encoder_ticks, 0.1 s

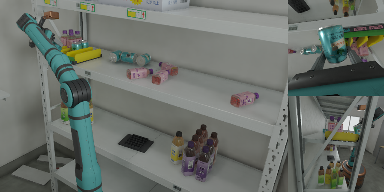R joints -65 4 65 -50 98 58, 478 480 628, 73 -24 -64, 19 97 -15, 66. Base. Camera -874 -625 1043, 85 33 -40, 38 -92 5
1314,2099,2783,1479,3162,2712,66,0,0,2048

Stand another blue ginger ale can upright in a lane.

1286,2110,2776,1449,3124,2802,56,0,0,2048
